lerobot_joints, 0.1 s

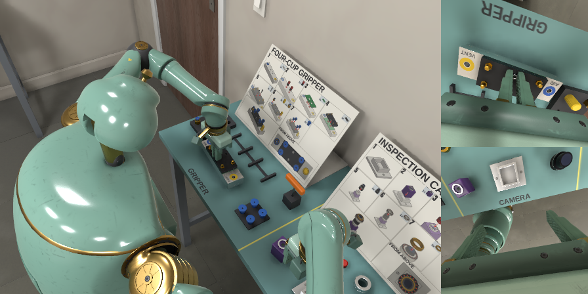R joints 132 78 -105 130 145 -120 93, 375 -333 996, -1 0 -100, 0 -100 0, 110. L joints 106 47 -106 117 -121 92 47, 451 193 858, 1 0 -100, -6 100 0, 8. Torso joints 246. Base. Camera 30 -563 1828, 34 59 -73, 87 -50 0
{"right_j1.pos": 131.6, "right_j2.pos": 77.6, "right_j3.pos": -105.3, "right_j4.pos": 129.6, "right_j5.pos": 145.1, "right_j6.pos": -119.8, "right_j7.pos": 92.7, "right_grip.pos": 100, "left_j1.pos": 105.7, "left_j2.pos": 46.5, "left_j3.pos": -105.9, "left_j4.pos": 117.2, "left_j5.pos": -121.2, "left_j6.pos": 91.7, "left_j7.pos": 47.2, "left_grip.pos": 8, "t1.pos": 246.3, "forward.pos": 0.0, "left.pos": 0.0, "turn_left.pos": 0.0}

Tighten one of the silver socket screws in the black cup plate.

{"right_j1.pos": 131.6, "right_j2.pos": 77.6, "right_j3.pos": -105.3, "right_j4.pos": 129.6, "right_j5.pos": 145.1, "right_j6.pos": -119.8, "right_j7.pos": 92.8, "right_grip.pos": 100, "left_j1.pos": 108.5, "left_j2.pos": 45.9, "left_j3.pos": -109.2, "left_j4.pos": 117.5, "left_j5.pos": -119.3, "left_j6.pos": 89.2, "left_j7.pos": 20.1, "left_grip.pos": 0, "t1.pos": 246.3, "forward.pos": 0.0, "left.pos": 0.0, "turn_left.pos": 0.0}
